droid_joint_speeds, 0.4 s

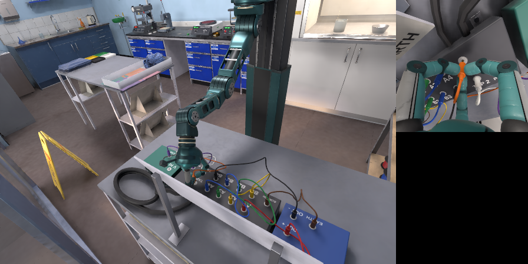R joints -16 53 47 17 -61 157, 672 209 903, 0 5 -100, -80 -59 -3, 10, tips 0 -13 137, 11 6 137, -12 7 137. Torso joints 666. Base. Camera 939 643 1503, -47 -64 -60, -74 66 -12

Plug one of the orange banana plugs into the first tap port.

[0.00, 0.00, 0.01, 0.00, 0.00, 0.00, 1.00, 0.000, 0.021, -0.019, -0.032, -0.018, -0.028, 0.032, -0.019, -0.028, 0.000, 0.000, 0.000, 0.000]
